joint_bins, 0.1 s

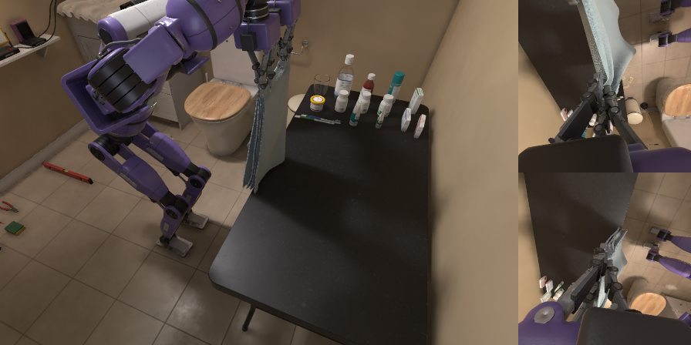R joints 153 67 -76 95 -65 106 -24, 559 -84 436, 13 0 -99, -99 0 -13, 3. L joints 148 66 -70 94 113 -109 -24, 558 83 435, 12 0 -99, -99 1 -12, 0. Torso joints 304. Camera 811 -735 833, -26 64 -72, 93 38 0

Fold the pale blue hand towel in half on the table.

124 125 126 122 123 125 123 0 125 126 125 122 123 132 121 0 127
